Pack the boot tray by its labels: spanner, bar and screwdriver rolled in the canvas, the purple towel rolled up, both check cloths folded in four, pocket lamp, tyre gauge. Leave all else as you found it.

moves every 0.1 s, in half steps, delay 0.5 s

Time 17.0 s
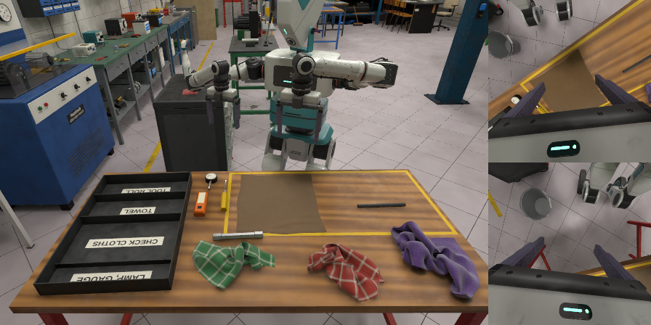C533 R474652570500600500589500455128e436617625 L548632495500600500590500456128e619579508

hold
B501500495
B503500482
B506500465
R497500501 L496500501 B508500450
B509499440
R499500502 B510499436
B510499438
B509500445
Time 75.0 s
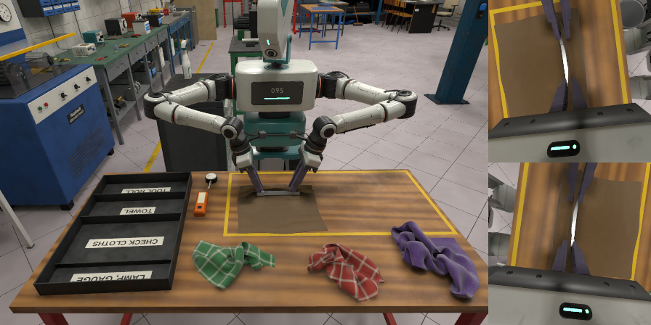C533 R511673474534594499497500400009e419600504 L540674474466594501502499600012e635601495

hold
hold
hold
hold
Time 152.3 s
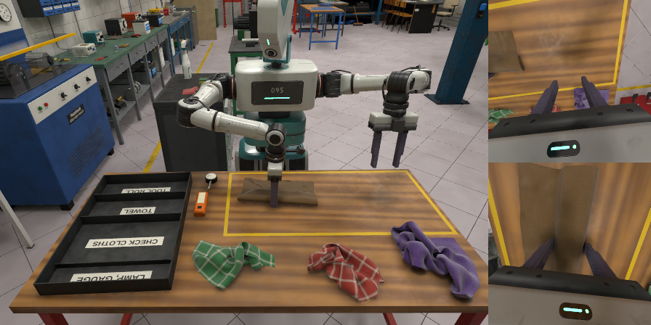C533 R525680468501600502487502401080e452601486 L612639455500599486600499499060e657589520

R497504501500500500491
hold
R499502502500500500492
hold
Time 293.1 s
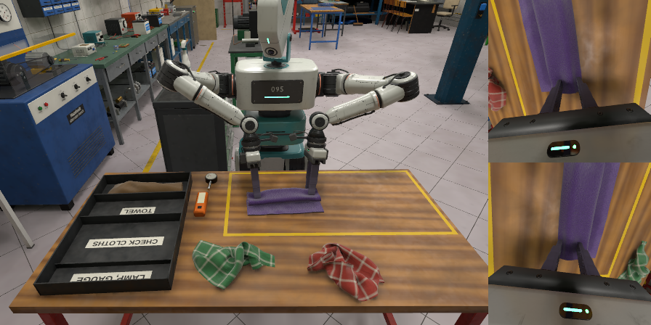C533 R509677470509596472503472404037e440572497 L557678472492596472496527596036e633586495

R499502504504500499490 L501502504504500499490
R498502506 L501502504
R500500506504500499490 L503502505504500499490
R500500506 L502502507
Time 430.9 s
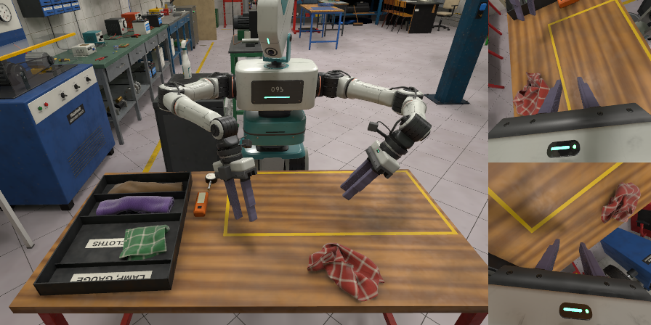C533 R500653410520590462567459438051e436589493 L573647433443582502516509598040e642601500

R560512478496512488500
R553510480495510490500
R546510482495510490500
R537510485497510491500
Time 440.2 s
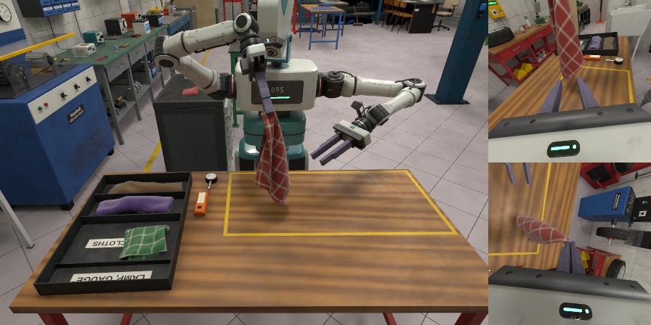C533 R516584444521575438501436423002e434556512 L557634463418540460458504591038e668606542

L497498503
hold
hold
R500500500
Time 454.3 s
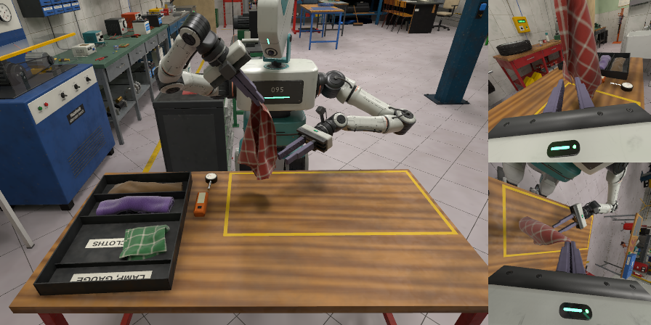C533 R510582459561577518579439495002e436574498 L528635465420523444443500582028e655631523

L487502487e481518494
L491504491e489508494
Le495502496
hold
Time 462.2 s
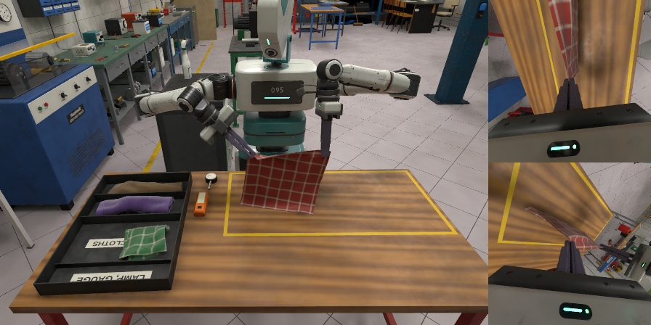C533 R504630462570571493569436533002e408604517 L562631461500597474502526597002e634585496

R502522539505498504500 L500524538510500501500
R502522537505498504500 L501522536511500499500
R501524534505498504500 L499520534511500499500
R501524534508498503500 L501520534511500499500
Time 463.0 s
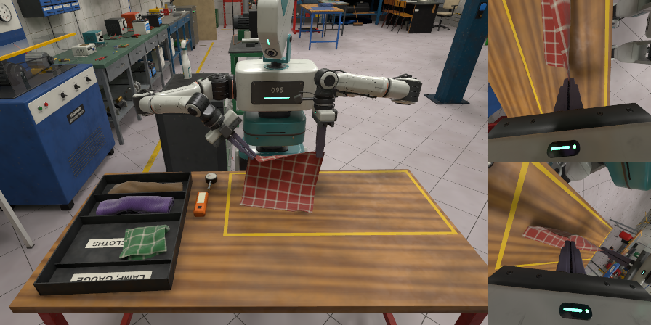C533 R505641479566575500571437531002e403605524 L563642479500599489502511599002e636590497

R501516530508498503500 L502520532509500499500
R501514528507498504500 L502516526509500499500
R501514523507498504500 L501516523510500501500
R500512519508498503500 L502512520508500501500
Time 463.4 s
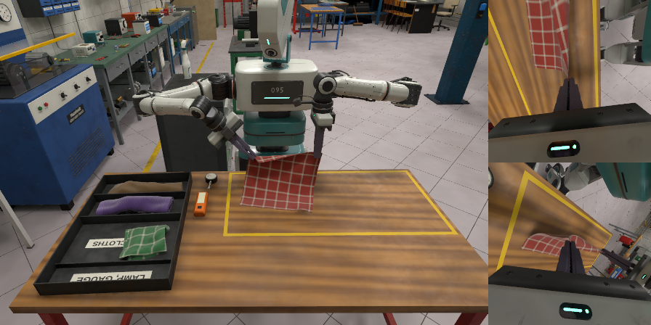C533 R505646487564576505572437529002e402607526 L563647486500600497502503600002e637593497

R499508515506498502500 L501508515506500500500
R499504508 L500504506504500499500
R499502502
L500500500
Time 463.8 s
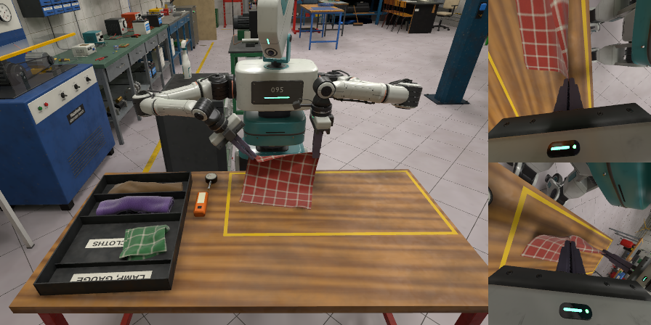C533 R506650493563577510573437527002e402607527 L563651492500600504502496600002e638594497

hold
hold
hold
R497504503502504501500 L496504494504504499500
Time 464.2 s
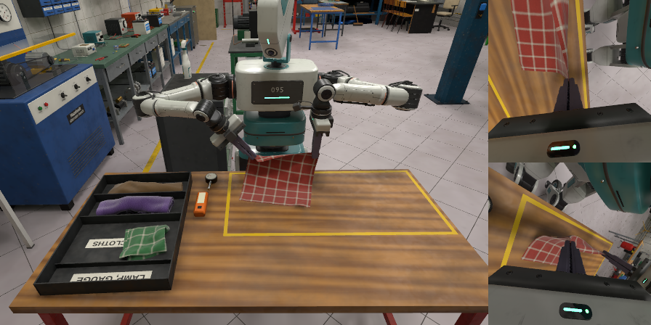C533 R505652496562578513574437525002e402608527 L563652495500600508502492600002e638596497

R494510506501508503500 L491510491509508499500
R489514507501510503500 L485516487511510499500
R487516508502510501500 L483516482511510499500
R487516506502510501500 L484514478511510499500
R488516504502510501500 L486514478511508499500
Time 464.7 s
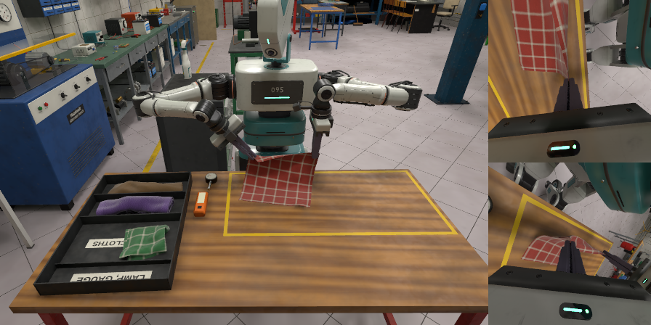C533 R505652496562578513574437525002e402608527 L563652495500600508502492600002e638596497

R491514497502512501500 L489514477511506499500
R491514489502512501500 L491514476511506497500
R493514483502510501500 L492514474511506497500
R495512477502510501500 L493512470511504499500
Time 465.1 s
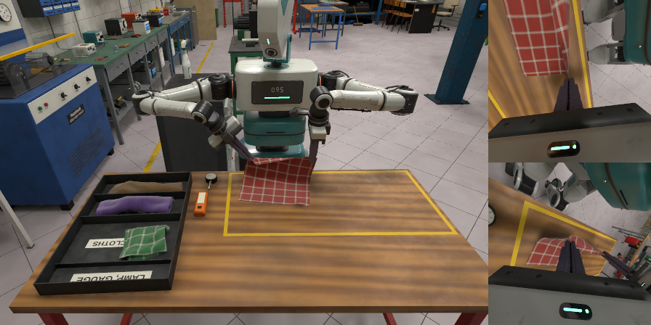C533 R503655498562578509576438518002e400608531 L560655492502599517509483598002e634598494

R495510471499512502500 L493512470511504499500
R496510469499512502500e499502497 L492512472509504497500e471492486
R495512471500510500500e502498494 L495512471509504497500e470482488
R495516471500510500500 L495512471509504499500e470492488
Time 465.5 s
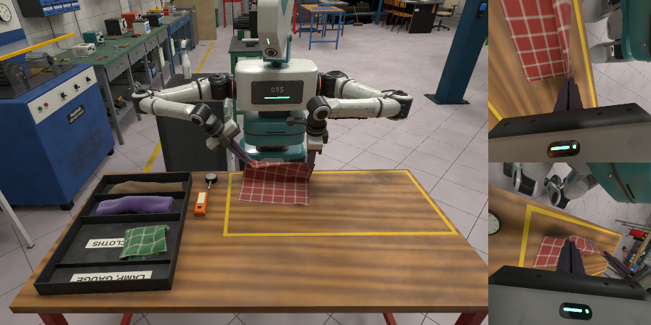C533 R501658496562578505578438511002e398608535 L558659486504596526514474595002e628601490

R494516473502510501500 L497514472511504499500e472506489
R492516474503510499500e501508496 L496518473511502497500e470500488
R492518472501508498500 L494522473511500497500e465494490
R492518472500508500500 L492520472509500497500e463502490
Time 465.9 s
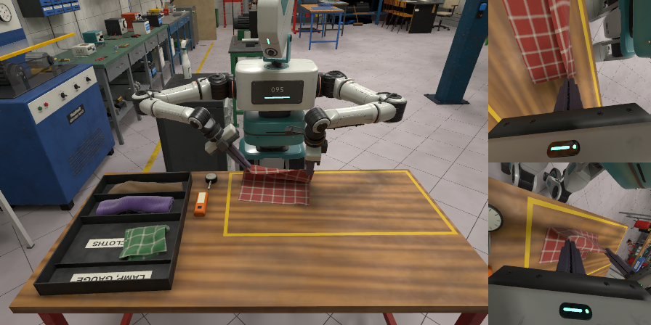C533 R500661490562579500579438504002e399609535 L556661480507594534516465592002e622602487

R494518473500508500500 L494518473509500499500
R494522473502508501500 L496522475511500499500
R496524475503508499500 L496524475509500497500e458510492
R496522475501508498500 L494522475509500497500e454500493
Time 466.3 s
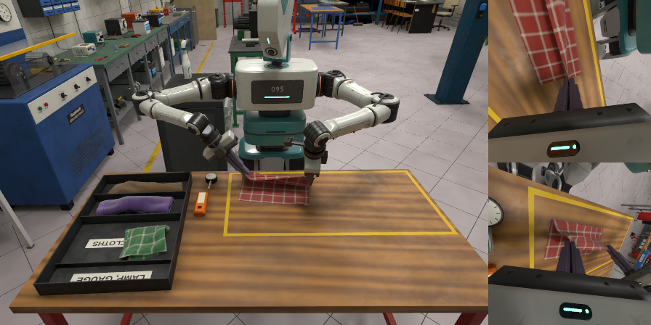C533 R499665484562578497578438498002e399609533 L555665474509590542518457589002e615601485

R495522477500508500500 L496520475507500498500
R496522480500508500500 L496522475507500498500
R496524480501508498500 L495524477507500498500
R496526482501508498500 L494522479507500498500
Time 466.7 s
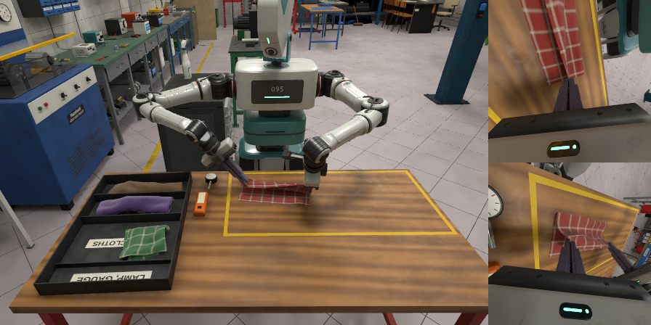C533 R498668479562578495578438494002e400610531 L554669469509587549517450585002e607603483

R494522485499508497500 L497518484507500498500
R497516491498508499500 L499514489
R497508495 L499508496503502499500
L501502498
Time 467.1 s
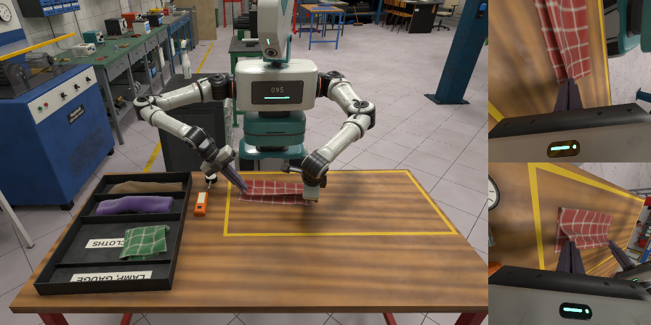C533 R497673474562578491577437489002e401612530 L553673463511583555516444581002e596605481

hold
hold
R500498500502500501515 L500500500500500500515
R502498501502500501507 L499498502500498500507
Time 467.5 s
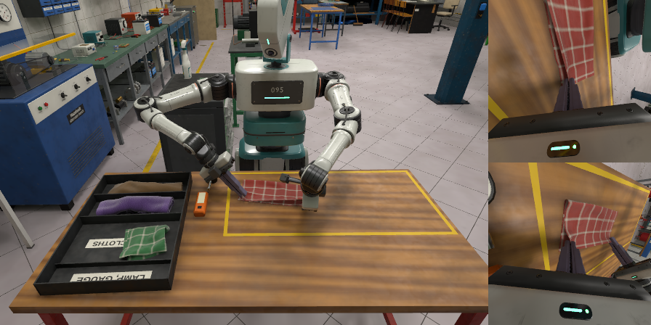C533 R496678471563577487575436485002e401614530 L552678459511580559515440578002e586610482

R504496499500500500512 L501496503500498500512
L501494503
R502496501500500500505 L499494504500500500516
R496496501 L498496499497500501500
R491494501501500504511 L498496493495500503520
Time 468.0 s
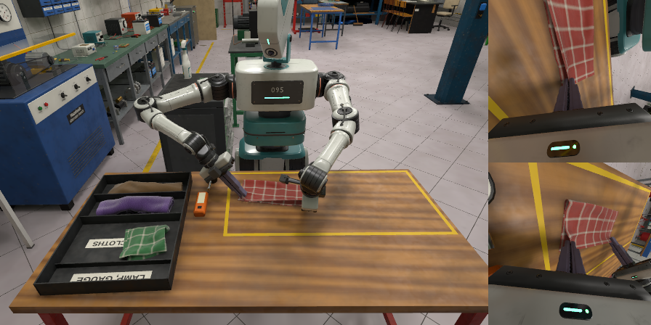C533 R496678471562577488576436484002e401614530 L552678459512580559516439578002e584610482

R487494502501500509500 L498494487491500501500
R484494503503500511504 L497494484489500501504
R485494501504500512500 L496494482489500503500
R489492501504498512506 L496494482488500504500
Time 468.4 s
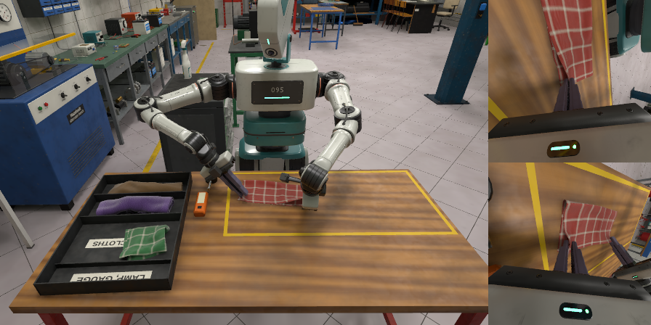C533 R496677471562577488576436484011e401614530 L552677460512580559515440578002e586610482

R493486502504498514500 L498490480485498508500
R497478501503500518507 L502486482484496511503
R501470498504500520500 L506480481480494515500
R501466498504500520506 L509478480480494516500
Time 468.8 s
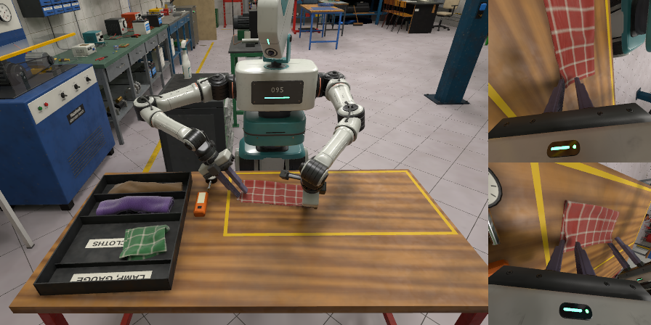C533 R494676471558581488579441483026e401613530 L552676458511583554516445582026e588607481

R503466499504500520500 L511474480480496516500
R504470499504500520508 L512472483479496518503
R510478501504500518500 L516468489484494524500
R518486504503500516507 L524466491490494528500
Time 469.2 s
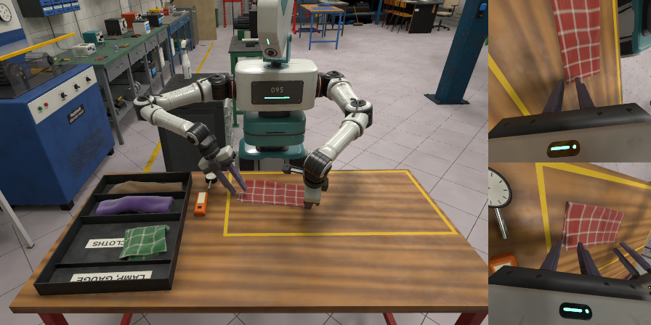C533 R492673471551586491584449483039e403610526 L551674454507588546517453587029e595604481

R526490504503498516500 L532462492491496533500
R532490506503498516508 L537460491490496535503
R539488511502500513500 L544458494492496535500
R542488514502500513507 L547456497492496537500
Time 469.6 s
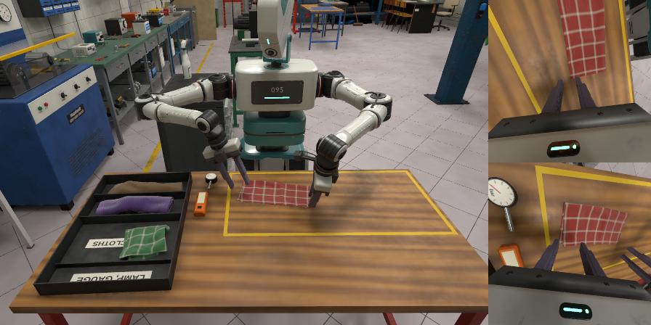C533 R492665471535594494592465481053e408606517 L554668449492595529519472594032e611599484

R544492515502498513500e555478455 L548456495492496537500
R544494513503498511508e556478460 L547458492492496535503e557510549
R538494513503500511500 L542462493491496533500
R532496513503500511507 L536464493492496531500
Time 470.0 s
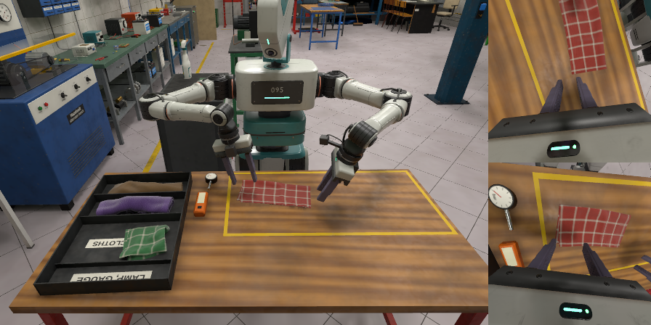C533 R498662472523597496595477481068e416603507 L560659447469593520520485597035e630599491

R525496508503498509500 L528472497492496529500
R517496506502498507500 L520478496494496525500
R508498503501500504500 L509488497497498514500
L503498499499500504505
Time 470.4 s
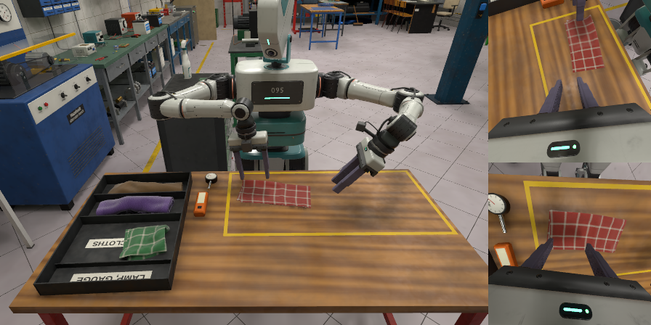C533 R507660475513599498597487481083e427599498 L571650446444582513519497598038e645602503

R500500500
L500500500
hold
L500500500500500500497
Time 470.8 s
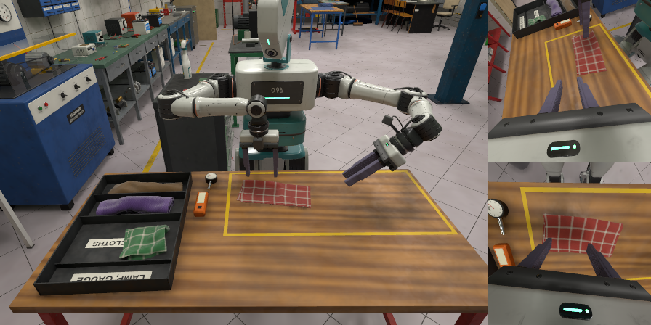C533 R513659477506600500598494482090e436596492 L578643445427568506516508598038e653605511

hold
hold
R508510501499500502500
R518522502501498504500
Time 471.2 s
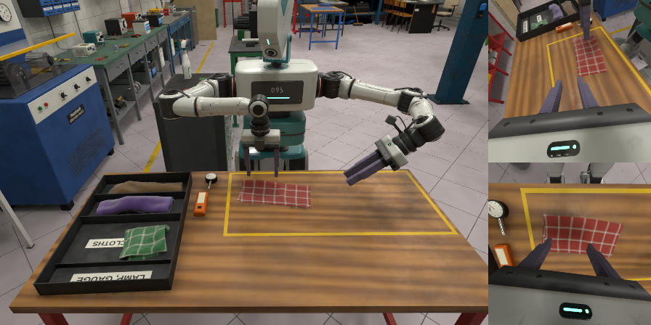C533 R513659477505600500598495482090e437596492 L578642445426567506515509598043e653606511

R529532501501496504500
R534538501501496504500
R532540500499498504500
R526538498499500504500
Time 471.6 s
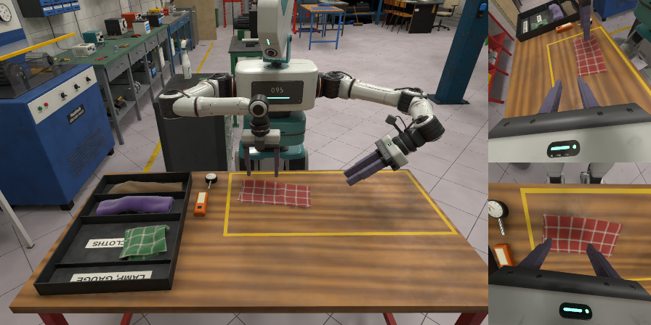C533 R513659477505600500598495482090e437596492 L578642445426567506515509598040e653606511

R519534500
R511532499
R509530499
R508528501
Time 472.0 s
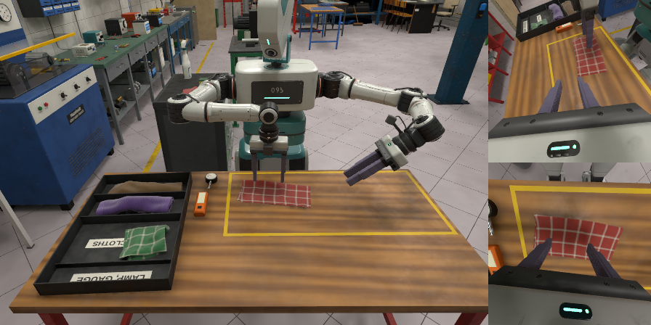C533 R520667477501600500599499484090e444598489 L578642445426567506515509598040e653606511

R506524502
R504518499
R503510499
hold
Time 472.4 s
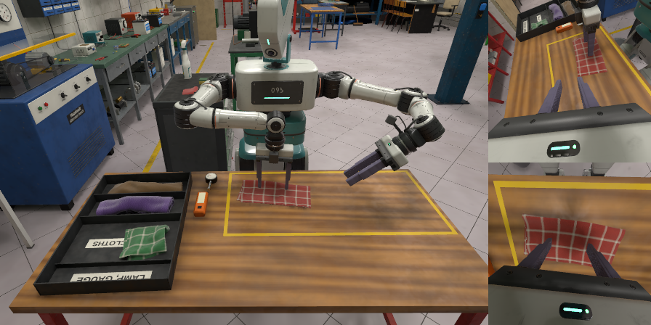C533 R523674477499600500599501484090e450602487 L578642445426567506515509598040e653606511

hold
hold
hold
R500502500
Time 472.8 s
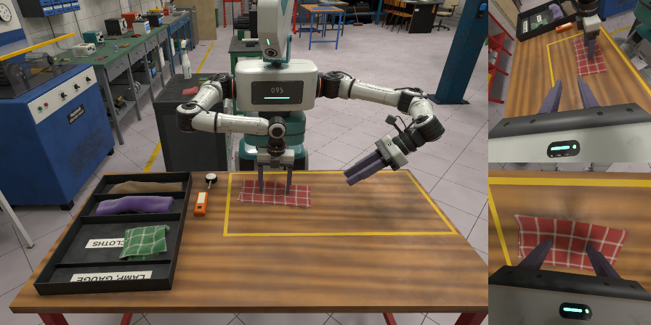C533 R525679477500600500599500484090e451605486 L578642445426567506515509598040e653606511

R500506500
R500508500
R500504500500498500492
R499504502
R500506500500500500491
hold
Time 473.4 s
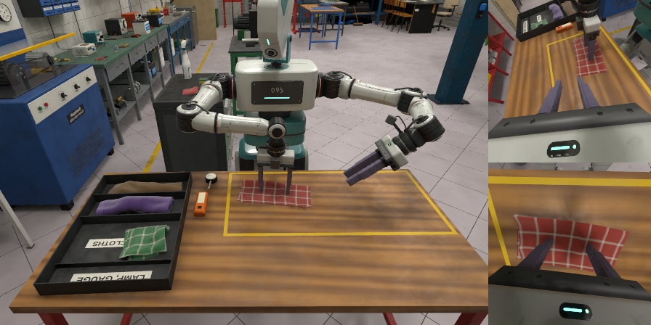C533 R525680477500600500599500484090e451605486 L578642445426567506515509598040e653606511

hold
hold
R499506502500500500492
hold
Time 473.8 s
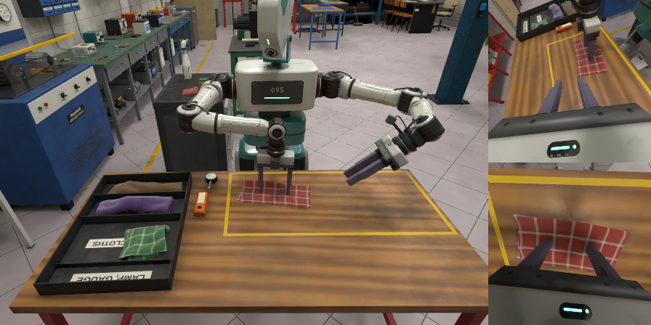C533 R525680477500600500599500485090e451606486 L578642445426567506515509598040e653606511

hold
hold
R497506501500500500492
hold
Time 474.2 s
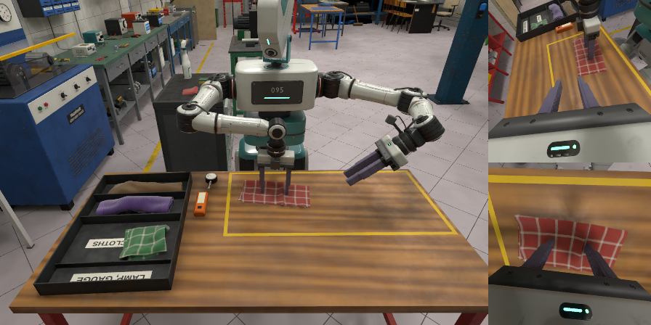C533 R525680477500600500599500485073e451606486 L578642445426567506515509598040e653606511

hold
hold
R499506502502500501492
hold
hold
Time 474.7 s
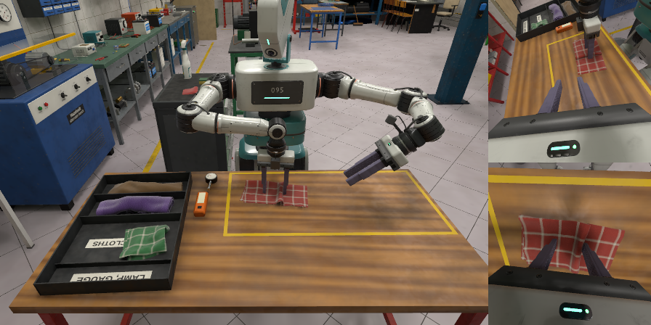C533 R525680477500600499599500485065e451606486 L578642445426567506515509598040e653606511

hold
R500506500500500500492
hold
hold
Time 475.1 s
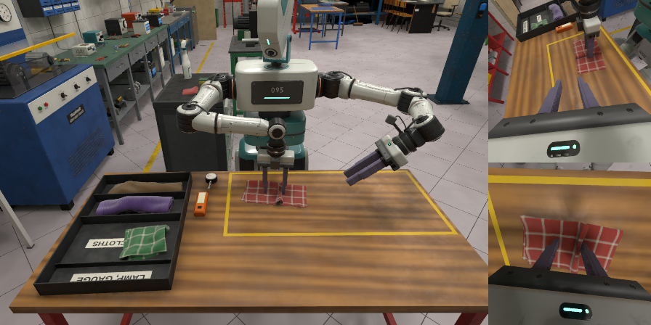C533 R525680477500600499599500485057e451606486 L578642445426567506515509598040e653606511

hold
R497506501500500500492
hold
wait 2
R499506502502500501492
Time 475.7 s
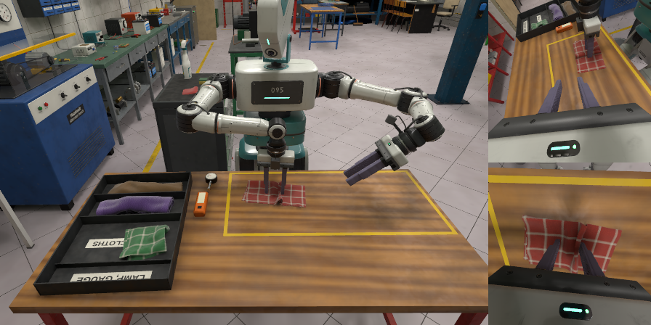C533 R525680477500600499599500485050e451606486 L578642445426567506515509598040e653606511

hold
hold
hold
R500506500500500500492
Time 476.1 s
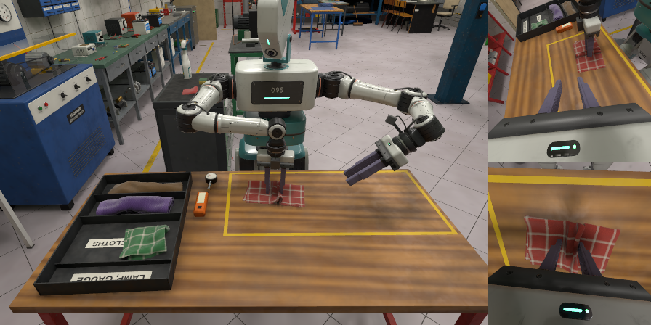C533 R525680477500600499599500485042e451606486 L578642445426567506515509598040e653606511

hold
hold
hold
R497506501500500500491
hold
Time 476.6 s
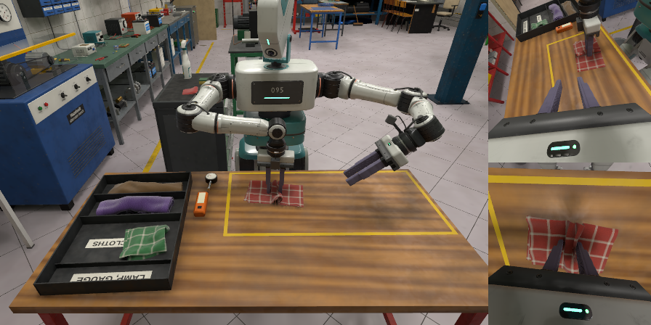C533 R525680477500600500599500485034e451606486 L578642445426567506515509598040e653606511

hold
hold
R499506502502500501491
R499506502502500501491
hold
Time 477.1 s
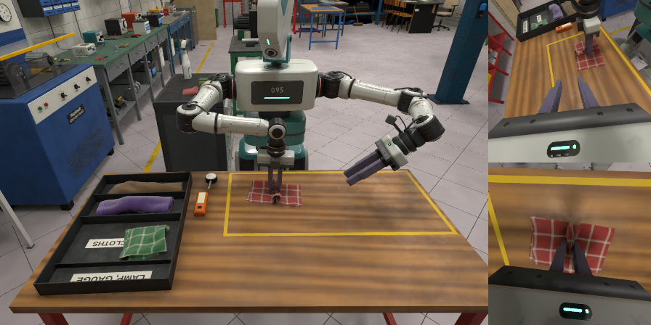C533 R525680477500600499599500485018e451606486 L578642445426567506515509598040e653606511

hold
hold
hold
hold
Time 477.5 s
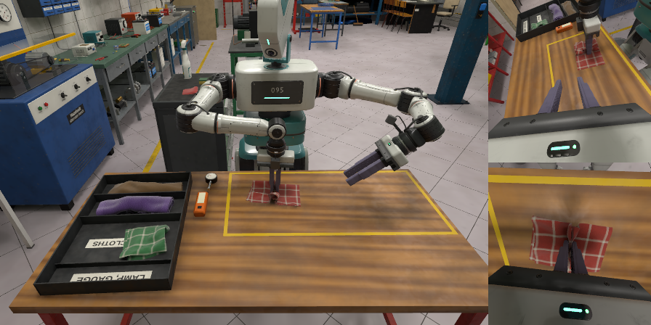C533 R525680477500600499599500485008e451606486 L578642445426567506515509598040e653606511

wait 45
R497506501500500500511
hold
hold
hold
R499506502502500501512
hold
R500504500
hold
R497504501500500500512
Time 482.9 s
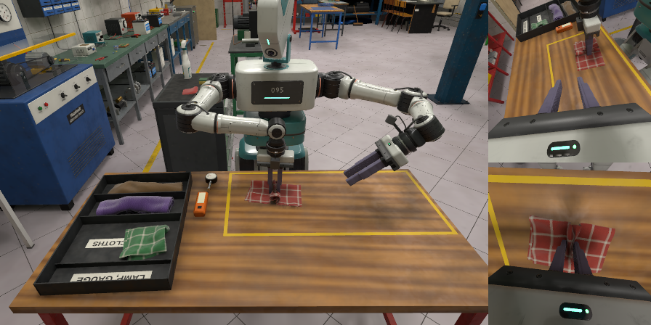C533 R525680477500600499599500485019e451606486 L578642445426567506515509598040e653606511

hold
hold
R500506500
R500506500500500500513
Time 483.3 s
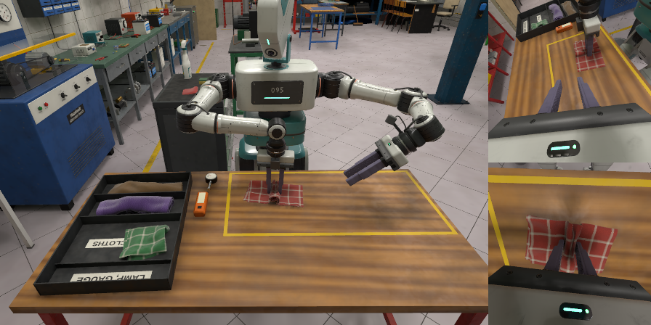C533 R525680477500600500599500485030e451606486 L578642445426567506515509598040e653606511

hold
R497504501
hold
R497504501500500500512
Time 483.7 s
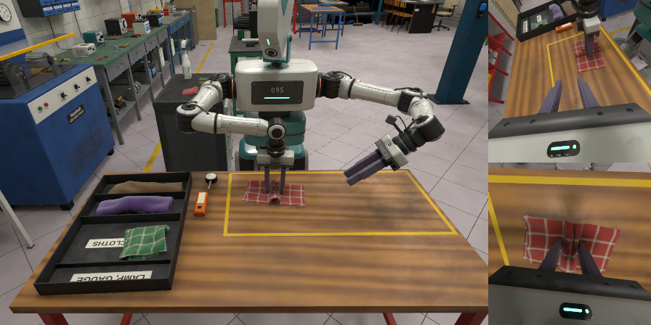C533 R525680477500600500599500485042e451606486 L578642445426567506515509598040e653606511

hold
hold
R500506500
R500506500502500501513
hold
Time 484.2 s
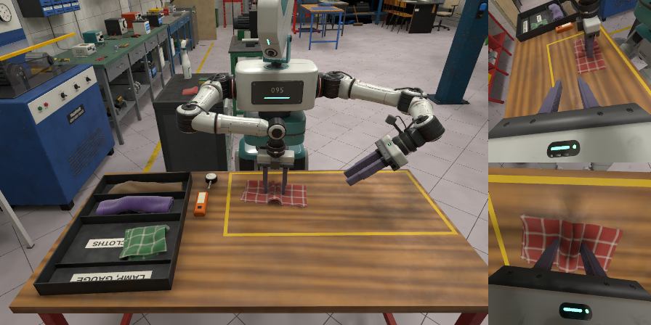C533 R525680477500600500599500485065e451606486 L578642445426567506515509598040e653606511

R497504501
hold
R499504502500500500512
hold
hold
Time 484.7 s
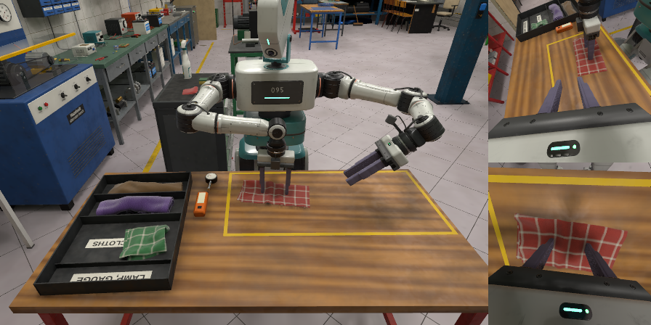C533 R525680477500600500599500485080e451606486 L578642445426567506515509598040e653606511

R500506500
hold
hold
R500496500
